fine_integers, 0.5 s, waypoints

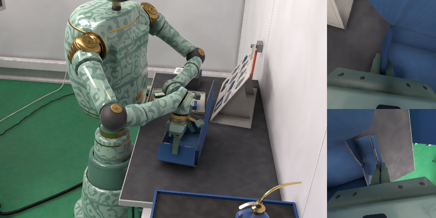R 421 -216 955, 3 -25 -97, 19 -95 25, 2. L 382 74 876, 49 8 -87, 21 -98 2, 9. Base. Camera 920 -1424 1912, -36 78 -51, 90 43 3
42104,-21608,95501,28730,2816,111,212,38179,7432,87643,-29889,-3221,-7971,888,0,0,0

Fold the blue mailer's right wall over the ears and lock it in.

41936,-20034,97806,26271,2570,439,2011,38201,7508,87113,-29887,-3183,-7957,36,-1,6,1
